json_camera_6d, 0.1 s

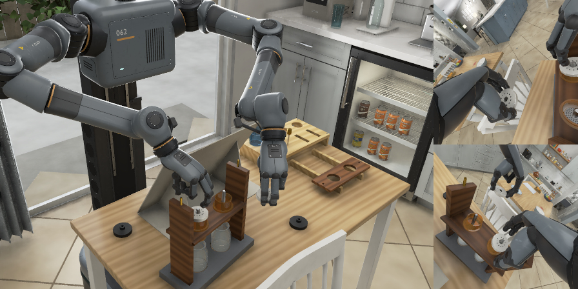R -64 130 1119, -1 85 53, 88 26 -40, 64, tips 17 6 124, 27 87 125, 6 87 125, -13 41 64. L 126 125 1115, -3 86 51, -6 -51 86, 46, tips 17 -15 124, 26 -76 125, 6 -78 124, -13 -42 57. Base. Camera 937, 3 -86 -51
{"right": {"position": [-0.064, 0.130, 1.119], "rotation": [0.479, -0.459, 0.749, 0.878, 0.265, -0.399], "gripper": 0.064, "thumb": [0.017, 0.006, 0.124], "index": [0.027, 0.087, 0.125], "middle": [0.006, 0.087, 0.125], "ring": [-0.013, 0.041, 0.064]}, "left": {"position": [0.126, 0.125, 1.115], "rotation": [-0.998, 0.005, -0.065, -0.059, -0.508, 0.860], "gripper": 0.046, "thumb": [0.017, -0.015, 0.124], "index": [0.026, -0.076, 0.125], "middle": [0.006, -0.078, 0.124], "ring": [-0.013, -0.042, 0.057]}, "base": [0.000, 0.000, 0.000]}

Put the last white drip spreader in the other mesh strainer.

{"right": {"position": [-0.097, 0.116, 1.137], "rotation": [0.455, -0.451, 0.768, 0.890, 0.254, -0.378], "gripper": 0.065, "thumb": [0.017, 0.007, 0.124], "index": [0.028, 0.086, 0.125], "middle": [0.006, 0.086, 0.125], "ring": [-0.013, 0.041, 0.066]}, "left": {"position": [0.122, 0.124, 1.116], "rotation": [-0.997, 0.014, -0.080, -0.076, -0.508, 0.858], "gripper": 0.031, "thumb": [0.018, -0.029, 0.122], "index": [0.026, -0.070, 0.124], "middle": [0.006, -0.070, 0.123], "ring": [-0.013, -0.041, 0.058]}, "base": [0.000, 0.000, 0.000]}
